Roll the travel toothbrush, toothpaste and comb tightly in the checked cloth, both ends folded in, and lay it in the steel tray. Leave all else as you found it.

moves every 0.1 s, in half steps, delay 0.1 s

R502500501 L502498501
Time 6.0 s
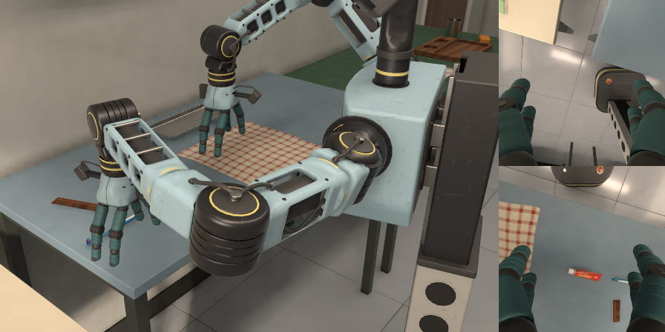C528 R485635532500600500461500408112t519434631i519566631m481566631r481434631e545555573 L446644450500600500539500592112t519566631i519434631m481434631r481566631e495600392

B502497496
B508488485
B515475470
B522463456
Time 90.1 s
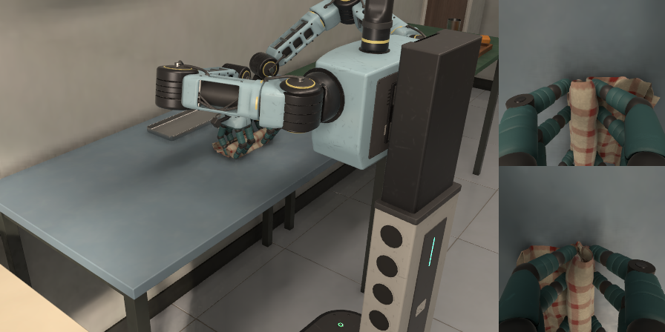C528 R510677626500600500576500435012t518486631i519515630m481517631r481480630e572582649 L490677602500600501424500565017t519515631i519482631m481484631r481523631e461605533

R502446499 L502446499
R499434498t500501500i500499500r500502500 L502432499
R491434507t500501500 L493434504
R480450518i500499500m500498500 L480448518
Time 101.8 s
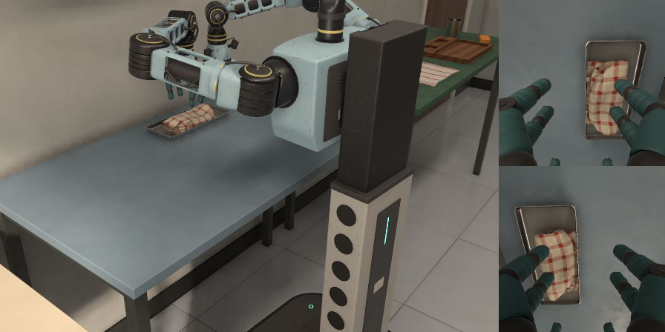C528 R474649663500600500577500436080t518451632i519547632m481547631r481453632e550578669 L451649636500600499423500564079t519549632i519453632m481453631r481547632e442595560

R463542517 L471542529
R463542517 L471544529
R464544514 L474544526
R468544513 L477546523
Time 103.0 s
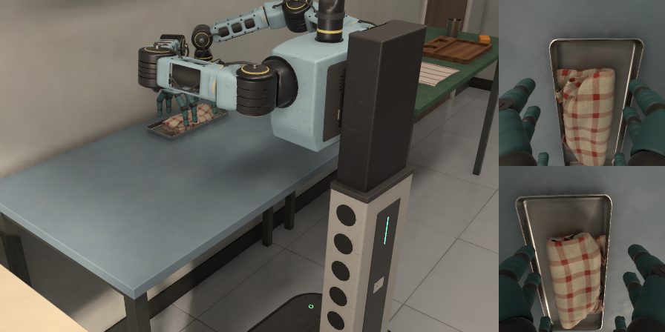C528 R463667668500600500577500436104t518440631i519560631m481560631r481440631e537592665 L443667644500600499423500564104t519560631i519440631m481440631r481560631e445605568

hold
R504512499 L501512498
R504526499 L503526497
R504538499 L503538497
R505542496 L505542496
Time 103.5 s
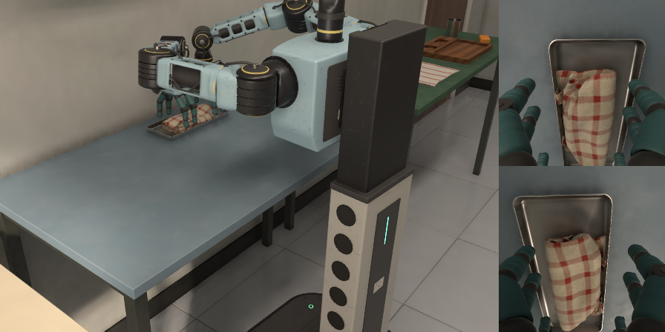C528 R463669668500600500577500436104t518440631i519560631m481560631r481440631e537593665 L443669644500600499423500564104t519560631i519440631m481440631r481560631e445605568

R509536493 L507536494
R512528490 L512528490
R515516487 L515516487e497502497
R517506487 L518508484e495494491
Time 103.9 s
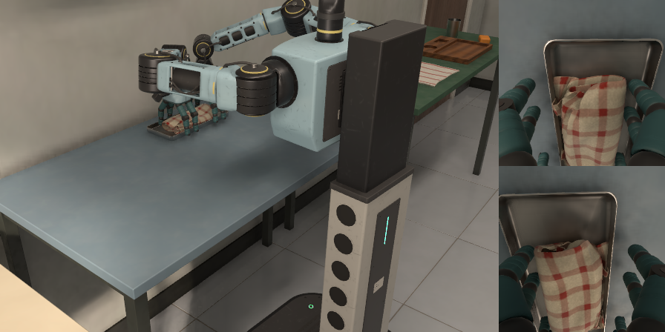C528 R464675668500600500577500436104t518440631i519560631m481560631r481440631e537596665 L444675644500600500423500564104t519560631i519440631m481440631r481560631e445608568

R519500486 L518500484e495492489
R520498484 L518498484
R520498484 L518498484
R520498484 L518498484
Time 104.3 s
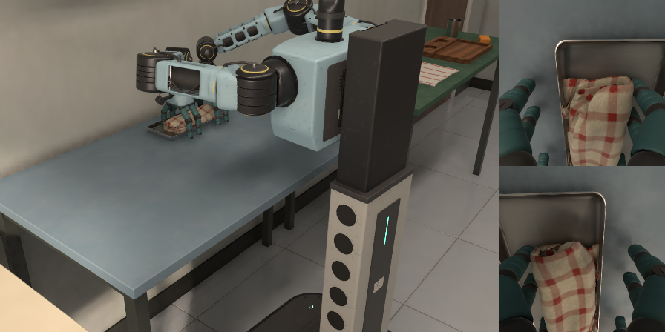C528 R466676666500600500577500436104t518440631i519560631m481560631r481440631e539594667 L447676642500600500423500564104t519560631i519440631m481440631r481560631e444607566

R518498484 L518498484
R518498484 L518498484
R515498487 L515498487
hold
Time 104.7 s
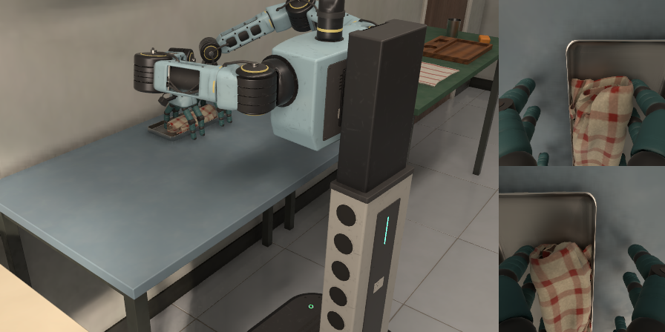C528 R469676663500600500577500436104t518439631i519560631m481560631r481439631e541592668 L449676639500600500423500564104t519560631i519440631m481440631r481560631e443607564

hold
hold
hold
Rr500501500
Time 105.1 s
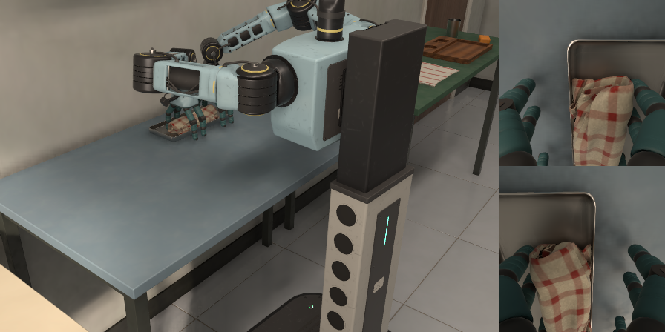C528 R470676663500600500577500436104t518439631i519560631m481560631r481439631e541592668 L450676639500600500423500564104t519560631i519440631m481440631r481560631e442606564

R502498499 L502498499
R499492502 L498492501
R497484503 L497484503
R495472504r500501500 L495472505
